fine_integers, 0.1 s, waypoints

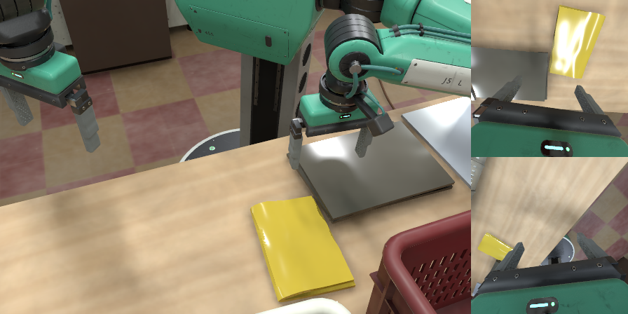R 620 -50 271, 0 0 -100, 0 -100 0, 110. L 382 286 149, 1 0 -100, 64 -77 0, 110. Camera 922 370 697, -62 -30 -73, -44 90 0
61952,-5038,27137,31394,4,-25,11000,38240,28624,14913,-29565,-10610,-133,10985

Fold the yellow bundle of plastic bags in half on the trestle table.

62013,-5052,27108,31405,3,-14,11000,38264,28718,15058,-29625,-10640,-93,10985
